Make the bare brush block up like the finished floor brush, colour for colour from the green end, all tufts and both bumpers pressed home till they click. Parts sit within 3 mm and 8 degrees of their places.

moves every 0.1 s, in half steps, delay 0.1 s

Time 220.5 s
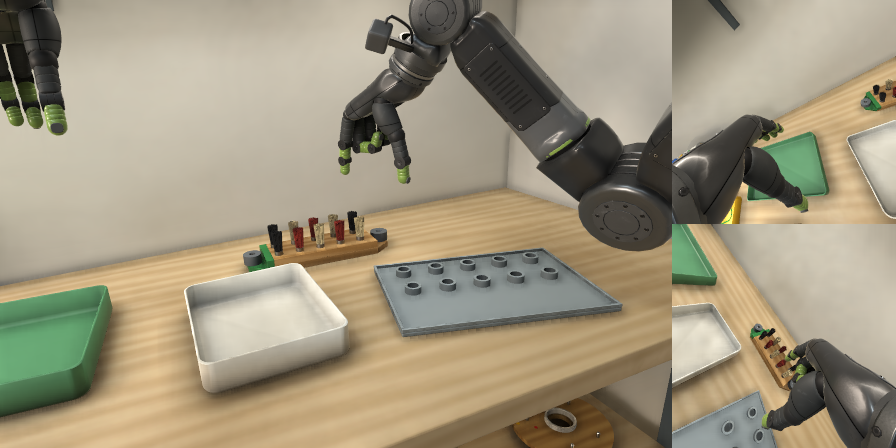C520 R512539408499600503427497568062t515495624i515599625m506543574r490540566l479539560e584541377 L433507364500600499556499417096t515512623i521394624m504394625r487393622l472396602e436470266

hold
hold
hold
hold
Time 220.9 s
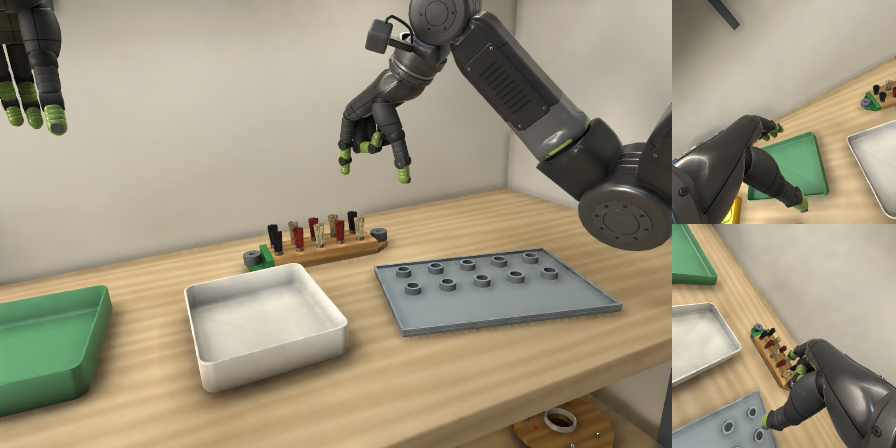C520 R512539408499600503426498568062t515495624i515599625m506543574r490540566l479539560e584541377 L433507364500600499556499417096t515512623i521394624m504394625r487393622l472396602e436470266

hold
hold
hold
hold
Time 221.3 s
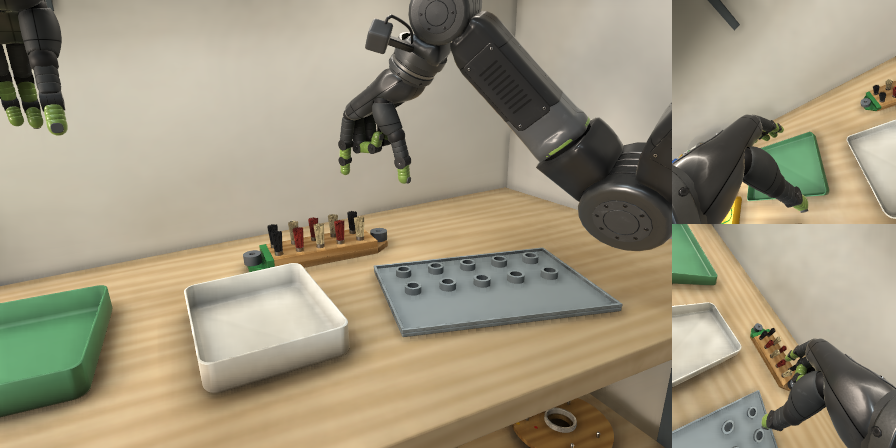C520 R512539408499600503426498568062t515495624i515599625m506543574r490540566l479539560e584541377 L433507364500600499556499417096t515512623i521394624m504394625r487393622l472396602e436470266

done
